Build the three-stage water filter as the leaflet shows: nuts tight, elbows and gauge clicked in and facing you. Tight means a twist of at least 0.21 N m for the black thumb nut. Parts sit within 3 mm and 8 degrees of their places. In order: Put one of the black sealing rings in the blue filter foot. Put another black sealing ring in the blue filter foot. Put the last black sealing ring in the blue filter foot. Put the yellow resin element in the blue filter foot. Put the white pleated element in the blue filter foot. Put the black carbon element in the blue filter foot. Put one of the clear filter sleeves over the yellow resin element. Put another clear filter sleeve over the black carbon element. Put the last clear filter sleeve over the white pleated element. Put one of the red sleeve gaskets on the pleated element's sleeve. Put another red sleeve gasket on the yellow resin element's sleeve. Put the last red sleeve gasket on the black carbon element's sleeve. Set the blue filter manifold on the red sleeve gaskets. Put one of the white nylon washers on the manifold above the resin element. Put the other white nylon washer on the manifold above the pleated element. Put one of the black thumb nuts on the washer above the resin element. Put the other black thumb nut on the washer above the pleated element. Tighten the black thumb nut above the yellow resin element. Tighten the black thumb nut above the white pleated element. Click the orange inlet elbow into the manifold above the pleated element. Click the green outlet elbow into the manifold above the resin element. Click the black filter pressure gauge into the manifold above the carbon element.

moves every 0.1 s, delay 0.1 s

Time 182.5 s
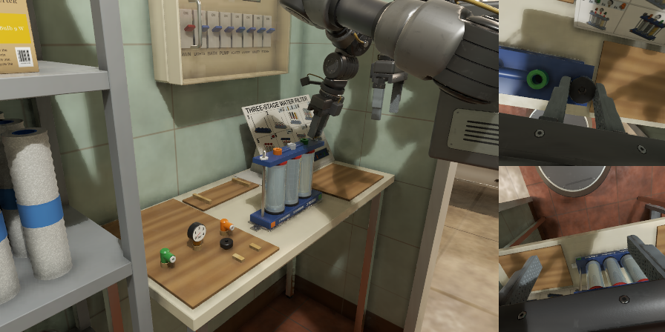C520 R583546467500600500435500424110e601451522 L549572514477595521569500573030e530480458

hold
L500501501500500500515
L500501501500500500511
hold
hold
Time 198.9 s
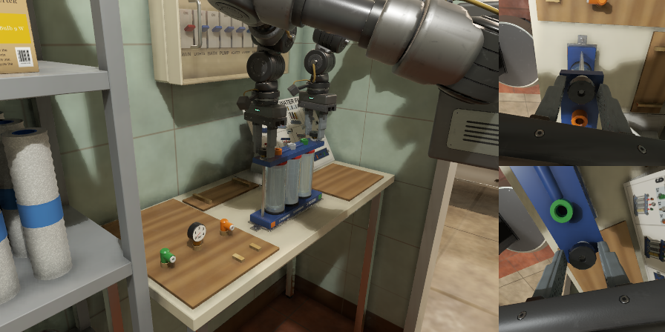C520 R550572513500600500425500566041e598467535 L509572468500600500423500564041e496480413

R500500500500441500500e500500500 L501500501500442500500e500500501
R500500500500441500500e500501501 L500501500500442500500e502496501
R500500500500441500500 L500500500500442500500
R501500500500441500500 L501499500500442500500
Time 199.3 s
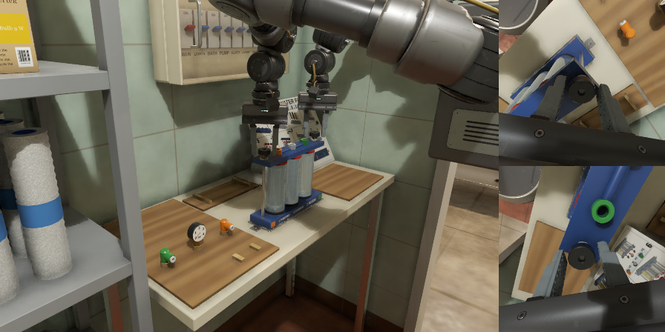C520 R550572514500600500401500488041e598467535 L509572468500600500401500488041e496481413

R500500500500442500500 L500499500500443500500e497508499
R500499500500459500500 L499500499500460500500
R500499500500482500500 L500500499500482500500
R501500500500496500500
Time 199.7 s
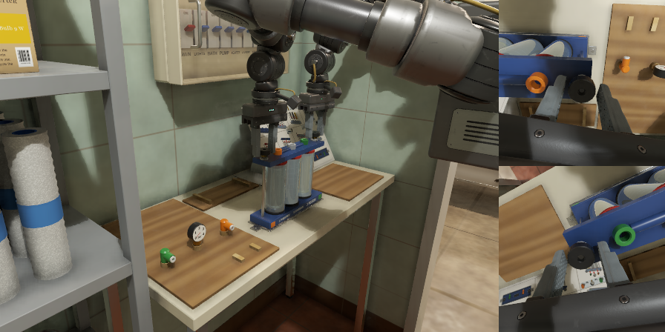C520 R550572514500600500423500436041e598464532 L509572468500600500423500437041e495483413

R500500500500500500480 L501500501500500500480
hold
L500500500
hold
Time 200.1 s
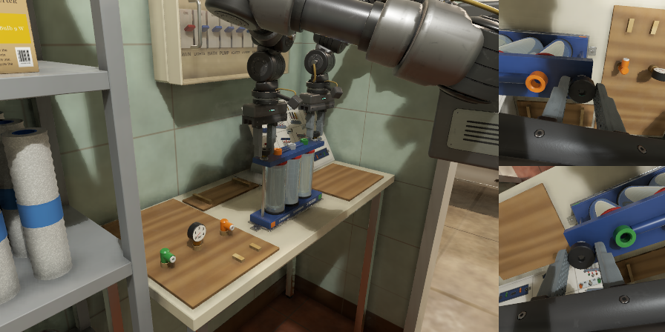C520 R550572514500600500423500436030e598464532 L509572468500600499423500437031e495483413

R500500499500501500500 L500500500500502500500
R500500499500518500500 L500500500500518500500
R500500499500540500500 L500500500500540500500e502493500
R500500499500554500500 L500500500500553499500
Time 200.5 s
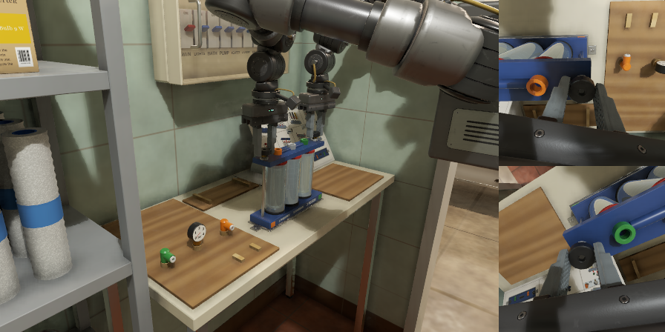C520 R550572514500600500410500457030e598465533 L509572468500600500409500458031e495482413

R500500500500559500500 L500500500500557499500
R500500500500559500500 L500500500500557499500e503492501
R500500500500558500500 L500500500500557499500
R500500500500559500500 L500500500500558500500
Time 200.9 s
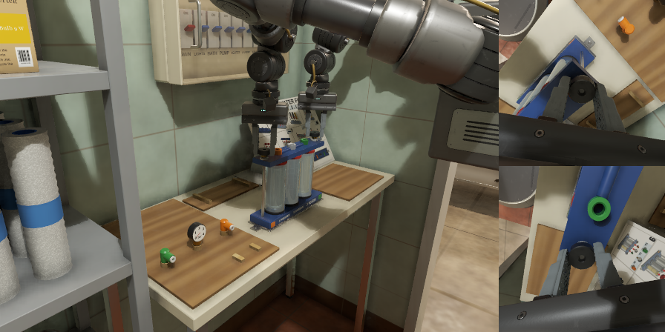C520 R550572514500600500407500538030e598470537 L509572468500600499407500537031e497479414

R500500499500558500500e501509508 L500500500500557499500e504491502
R500500499500558501500 L500500500500557499500
R500500499500558501500 L500500500500557500500
R500500499500558500500 L500500500500557500500
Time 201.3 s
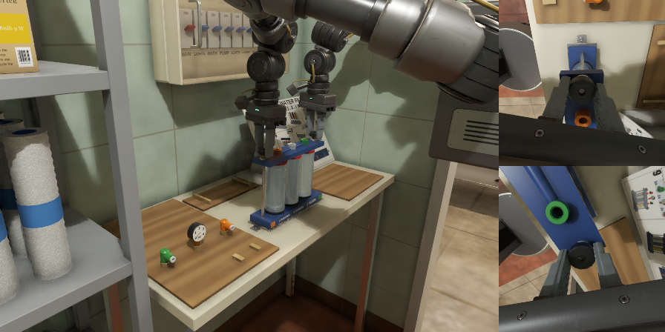C520 R550572514500600500464500593030e598474541 L509572468500600500462500593031e498476414

R500500499500558500500 L500500500500557500500e505490503
R500500499500558500500 L500500500500557500500
R500500499500558500500e501508505 L500500500500557500500
R500500499500558500500 L500500500500557499500
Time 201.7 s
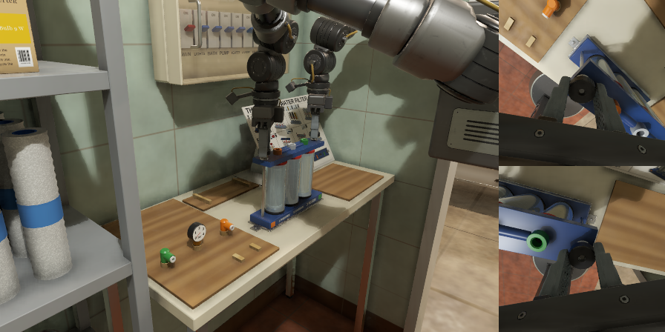C520 R550572514500600500544500590030e598479543 L509572468500600500540500592031e500472415

R500500499500558500500 L500500500500558499500e500500500
R500500499499558500500e501504503 L500500500500557500500
R500500499499558500500e501500501 L500500500500557500500e500500500
R500500499500559500500 L500500500500558500500e499503500
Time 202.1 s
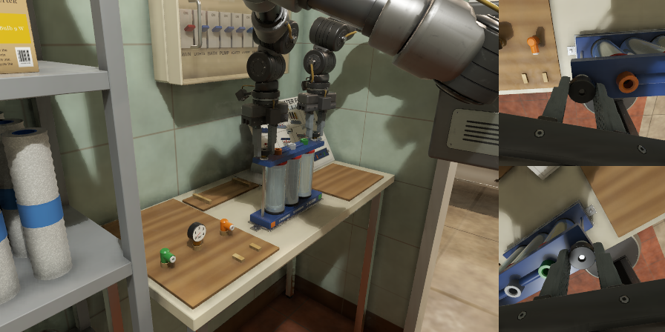C520 R550572514500600500596500529030e599481544 L509572468500600499594500534031e501471416

R500500499500559500500e500499500 L500500500500558499500
R500500499500558501500 L500500500500557499500
R500500499500557500500e500497499 L500500500500557500500e499502500
R500500499500558500500e501498500 L500500500500557499500
